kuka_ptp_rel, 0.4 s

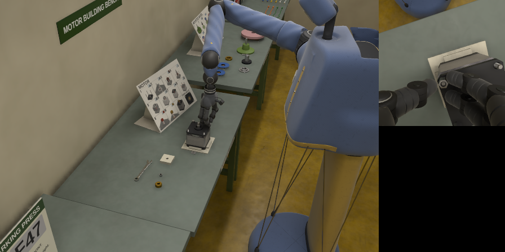R joints 102 33 -112 130 -72 -2 125, 559 -114 132, 0 0 -100, 52 85 0, 12, tips 0 -18 176, 15 16 178, -15 16 178. Torso joints 752. Base. Camera 417 1676 1319, 11 -82 -56, -99 -14 0

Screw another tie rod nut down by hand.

PTP_REL {A1 1.27, A2 -0.90, A3 -1.60, A4 -0.23, A5 1.37, A6 0.00, A7 -41.22}
GRIP(13.2)
